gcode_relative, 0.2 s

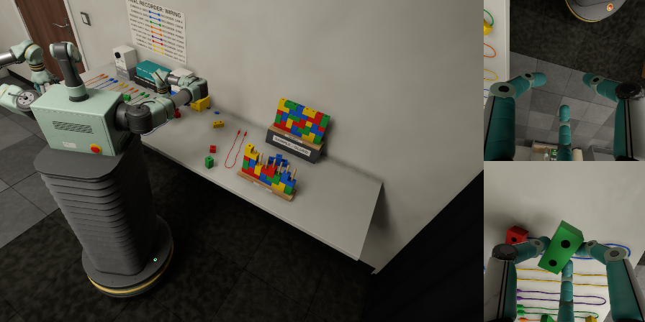R 514 -165 94, 4 -5 -100, -61 79 -6, 33, tips 0 -31 146, 16 14 144, -16 15 144. L 325 375 239, 0 0 -100, -94 -34 0, 59, tips 0 38 147, 33 -19 147, -33 -19 147. Base. Camera -851 -639 1069, 73 -1 -69, 8 -99 10

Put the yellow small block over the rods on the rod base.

T1 G91 G1 X0.4 Y0.3 Z-0.2 A0.0 B0.0 C0.0 S18.1
T2 G91 G1 X0.4 Y0.4 Z-0.3 A0.0 B0.0 C0.0 S59.6
M100 (base) 11.5 12.9 -6.0
